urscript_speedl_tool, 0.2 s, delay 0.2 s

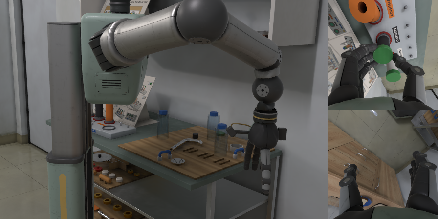R 264 410 986, 0 100 0, 4 0 100, 126, tips 0 -75 145, 23 74 147, 0 74 147, -23 74 147. L -351 468 2154, 0 100 2, -93 1 -37, 41, tips 0 29 145, 23 -22 145, 0 -30 147, -23 -20 146. Base. Camera 614, 1 23 97, 100 -2 0

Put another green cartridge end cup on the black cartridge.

speedl(in_tool([0.000, 0.000, 0.000, 0.00, 0.00, 0.00]), a=5) # right
rq_move(0) # right
set_thumb([0.000, 0.000, 0.000]) # right
set_index([0.000, 0.000, 0.000]) # right
set_middle([0.000, 0.000, 0.000]) # right
set_ring([0.000, 0.000, 0.000]) # right
speedl(in_tool([0.004, -0.004, -0.009, 0.00, 0.00, 0.00]), a=5) # left
rq_move(201) # left
set_thumb([0.000, 0.000, 0.000]) # left
set_index([0.000, 0.000, 0.000]) # left
set_middle([0.000, 0.000, 0.000]) # left
set_ring([0.000, 0.000, 0.000]) # left
set_base([0.000, 0.000, 0.00])
